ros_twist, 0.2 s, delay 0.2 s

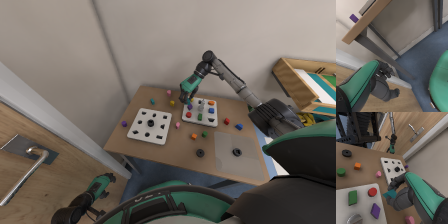R 490 -256 917, 1 0 -100, -30 95 0, 17, tips 15 32 123, 23 60 124, 6 66 125, -10 43 56, -22 42 51. L 245 238 644, 0 1 -100, -88 47 1, 40, tips 15 -19 125, 21 -74 125, 4 -74 125, -12 -75 122, -27 -77 109. Base. Camera 105 -22 1353, 60 -19 -78, -28 -96 2

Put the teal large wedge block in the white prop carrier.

right_twist: {linear: {x: -0.151, y: -0.186, z: -0.038}, angular: {x: 0.03, y: -0.02, z: 1.15}}
right_gripper: {position: 0.001}
right_thumb: {thumb_x: 0.000, thumb_y: -0.011, thumb_z: 0.006}
right_index: {index_x: -0.001, index_y: 0.011, index_z: 0.005}
right_middle: {middle_x: 0.000, middle_y: 0.005, middle_z: 0.005}
right_ring: {ring_x: 0.000, ring_y: 0.000, ring_z: 0.000}
right_little: {little_x: 0.000, little_y: 0.000, little_z: 0.000}
left_twist: {linear: {x: 0.000, y: 0.000, z: 0.000}, angular: {x: 0.00, y: 0.00, z: 0.00}}
left_gripper: {position: 0.040}
left_thumb: {thumb_x: 0.000, thumb_y: 0.000, thumb_z: 0.000}
left_index: {index_x: 0.000, index_y: 0.000, index_z: 0.000}
left_middle: {middle_x: 0.000, middle_y: 0.000, middle_z: 0.000}
left_ring: {ring_x: 0.000, ring_y: 0.000, ring_z: 0.000}
left_little: {little_x: 0.000, little_y: 0.000, little_z: 0.000}
cmd_vel: {linear: {x: 0.000, y: 0.000}, angular: {z: 0.00}}
